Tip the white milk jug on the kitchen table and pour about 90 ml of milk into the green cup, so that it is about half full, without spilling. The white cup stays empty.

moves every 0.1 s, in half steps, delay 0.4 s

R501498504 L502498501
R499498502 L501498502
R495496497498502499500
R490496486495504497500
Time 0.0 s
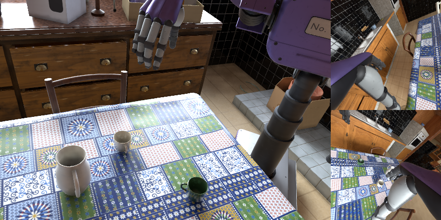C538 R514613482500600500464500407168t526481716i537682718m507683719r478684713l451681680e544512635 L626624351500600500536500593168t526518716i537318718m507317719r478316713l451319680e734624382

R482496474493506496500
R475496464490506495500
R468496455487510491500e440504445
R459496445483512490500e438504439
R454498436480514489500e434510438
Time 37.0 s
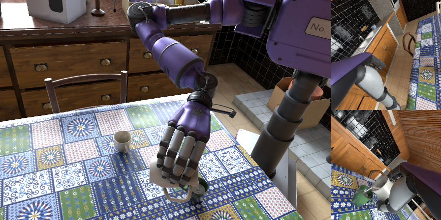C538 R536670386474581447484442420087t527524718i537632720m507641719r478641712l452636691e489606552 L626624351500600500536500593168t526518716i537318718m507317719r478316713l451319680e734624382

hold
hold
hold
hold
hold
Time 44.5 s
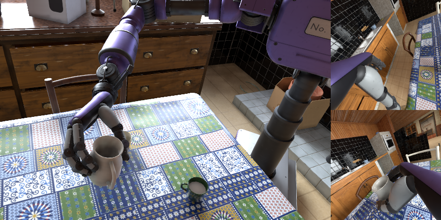C538 R475660385551544426422487439086t526524718i537632720m507641718r478642712l452636691e490600576 L626624351500600500536500593168t526518716i537318718m507317719r478316713l451319680e734624382

R459508504499506496500e498520459
R464512504e499518461
R470510505
R476510505
R480506504
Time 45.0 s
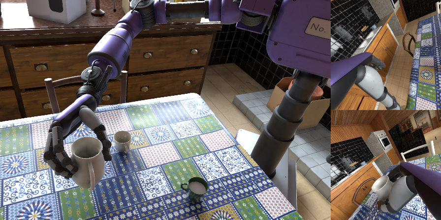C538 R461663385553538424420494441086t526524718i537632720m507641718r478642712l452636691e490605572 L626624351500600500536500593168t526518716i537318718m507317719r478316713l451319680e734624382

R482506503
R485506504
R489506505500502500500
R493504506
R497500505
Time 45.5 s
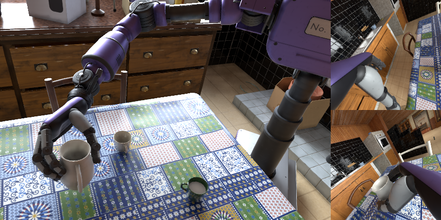C538 R453666384552538423419494442086t526524718i537632720m507641718r478642712l452636691e490607568 L626624351500600500536500593168t526518716i537318718m507317719r478316713l451319680e734624382

R499498504
Rt503533495i499487498
R502496506500502500500
hold
hold
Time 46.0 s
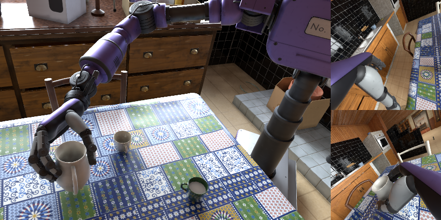C538 R450668384552537423419494442086t526524718i537632720m507641718r478642712l452636691e490609566 L626624351500600500536500593168t526518716i537318718m507317719r478316713l451319680e734624382

hold
hold
R504496505
hold
R504496505
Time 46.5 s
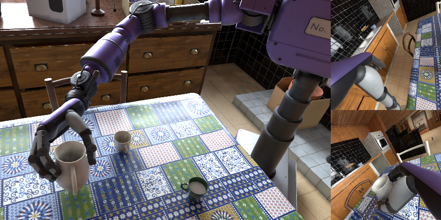C538 R450668384551537423418494443086t526524718i537632720m507641718r478642712l452636691e491609567 L626624351500600500536500593168t526518716i537318718m507317719r478316713l451319680e734624382

hold
hold
hold
R502502506
R502508506
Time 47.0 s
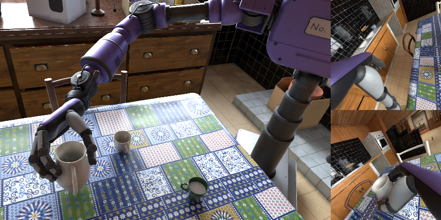C538 R450668385551537423418494443086t526524718i537632720m507641718r478642712l452636691e491609567 L626624351500600500536500593168t526518716i537318718m507317719r478316713l451319680e734624382

R502514506
R501514504
R501512504
R501506504
R503502503
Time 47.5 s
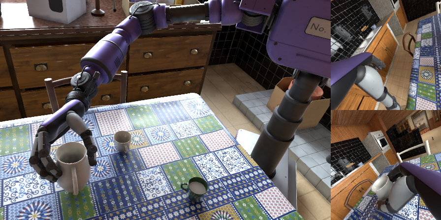C538 R450670385551537423418494443086t526524718i536632720m507641718r478642712l452636691e491609567 L626624351500600500536500593168t526518716i537318718m507317719r478316713l451319680e734624382

R503500503
hold
hold
hold
hold
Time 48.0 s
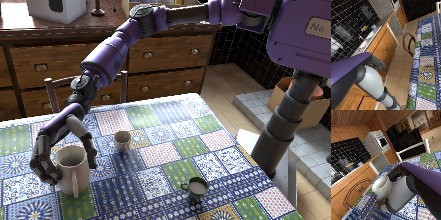C538 R450673384552537423418494443086t526524718i536632720m507641718r478642712l452636691e491612566 L626624351500600500536500593168t526518716i537318718m507317719r478316713l451319680e734624382

R503500503t501517498i499493499m501494499r500498500
Rt499500500i500499500m500499500r500499500
Rt500499500i500501500m500501500r500502500l500502500
R504500505500500500500t500498500i500503500m500503500r500503500l500503500
R504500505t500497500i500504500m500504500r500504500l500505500
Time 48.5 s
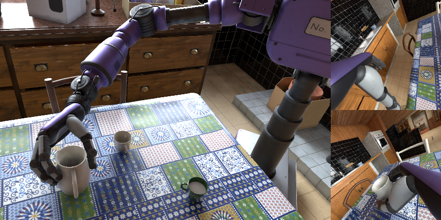C538 R450673384551537423418494443086t527524718i536632720m507641718r478642712l452636691e491612566 L626624351500600500536500593168t526518716i537318718m507317719r478316713l451319680e734624382

Rt500493500i500512500m500508500r500508500l500512500
Rt500487500i500520500m500515501r501515500l500519499
Rt500481500i500524500m500521501r501520500l500522496
Rt500478500i500524499m500524500r501519500l500520493
Rt500482501i500519501m500523500r500519500l500519492
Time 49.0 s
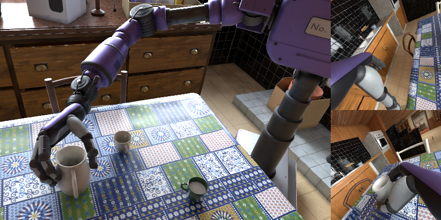C538 R450673384551537423418494443095t527520718i536636720m507645718r477646712l452641691e491612566 L626624351500600500536500593168t526518716i537318718m507317719r478316713l451319680e734624382

Rt500486500i500518499l499515493
Rt500489498r500510500l500508496
Rr500506500l500503498
R501498504i500504499
hold
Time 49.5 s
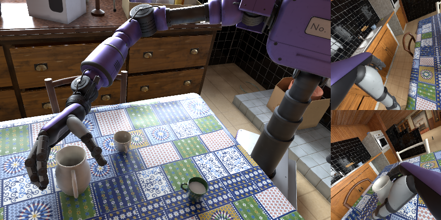C538 R450673384551537423418494443162t526490718i537676720m506680719r478677713l451675683e491612566 L626624351500600500536500593168t526518716i537318718m507317719r478316713l451319680e734624382

Rl500500501
Rl500499501
Rl500500501
hold
hold
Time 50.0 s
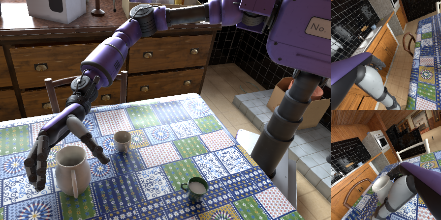C538 R450673384552537423418494443168t527481716i537682718m506683719r478684713l451681680e491612566 L626624351500600500536500593168t526518716i537318718m507317719r478316713l451319680e734624382

Rl499504498
hold
hold
hold
hold
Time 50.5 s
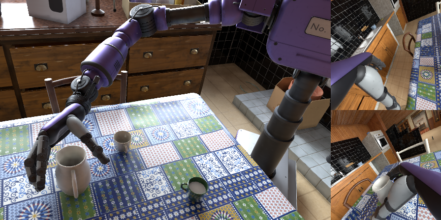C538 R450673384552537423418494443168t526481716i537682718m506683719r478684713l452676682e491612566 L626624351500600500536500593168t526518716i537318718m507317719r478316713l451319680e734624382

hold
hold
hold
hold
hold
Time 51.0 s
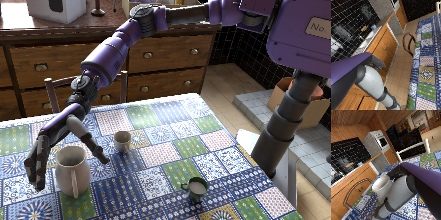C538 R450673384552537423418494443168t526481716i537682718m506683719r478684713l451681680e491612566 L626624351500600500536500593168t526518716i537318718m507317719r478316713l451319680e734624382

hold
R500496508
R497494511
R491488519
R488484524
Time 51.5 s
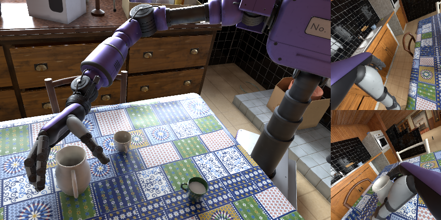C538 R450673384552537423418494443168t526481716i537682718m506683719r478684713l451681680e491612566 L626624351500600500536500593168t526518716i537318718m507317719r478316713l451319680e734624382

R484480530
R482478532
R479472535
R476466538
R476462538
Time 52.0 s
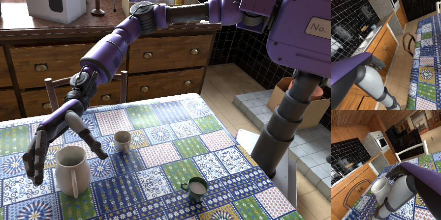C538 R448671388551537423418494443168t526481716i537682718m506683719r478684713l451681680e491610568 L626624351500600500536500593168t526518716i537318718m507317719r478316713l451319680e734624382

R480460537
R480458537
R479454535
R482452532
R484454530
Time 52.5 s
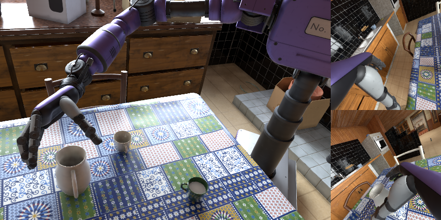C538 R441662397551537423418494443168t526481716i537682718m506683719r478684713l451681680e490603574 L626624351500600500536500593168t526518716i537318718m507317719r478316713l451319680e734624382

R487456527
R488456524
R491462519
R490468517
R493478512
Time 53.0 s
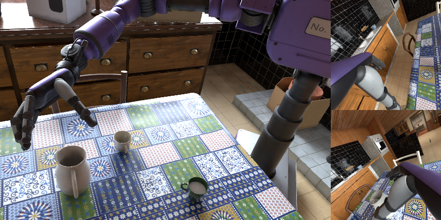C538 R436650405551538423418495443168t526481716i537682718m506683719r478684713l451681680e490594580 L626624351500600500536500593168t526518716i537318718m507317719r478316713l451319680e734624382

R496486509
hold
hold
R503498503
hold
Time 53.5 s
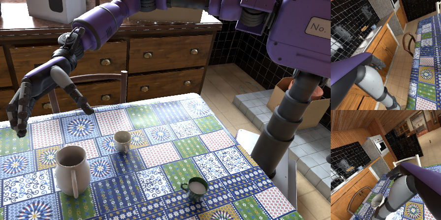C538 R433642409551538423418495443168t526481716i537682718m506683719r478684713l451681680e490589584 L626624351500600500536500593168t526518716i537318718m507317719r478316713l451319680e734624382

hold
hold
hold
hold
hold
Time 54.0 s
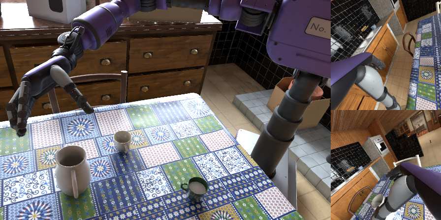C538 R433641409551537423418494443168t526481716i537682718m506683719r478684713l451681680e490589584 L626624351500600500536500593168t526518716i537318718m507317719r478316713l451319680e734624382

hold
hold
hold
hold
hold
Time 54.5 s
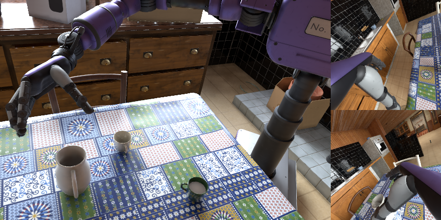C538 R433641409551537423418494443168t526481716i537682718m506683719r478684713l451681680e490589584 L626624351500600500536500593168t526518716i537318718m507317719r478316713l451319680e734624382

hold
hold
hold
hold
hold
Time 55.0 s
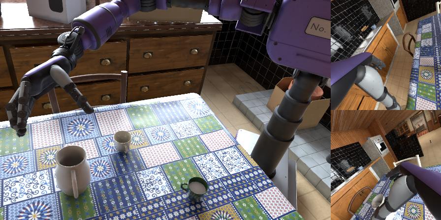C538 R433641409551537423418494443168t526481716i537682718m506683719r478684713l451681680e490589584 L626624351500600500536500593168t526518716i537318718m507317719r478316713l451319680e734624382

hold
hold
hold
hold
hold
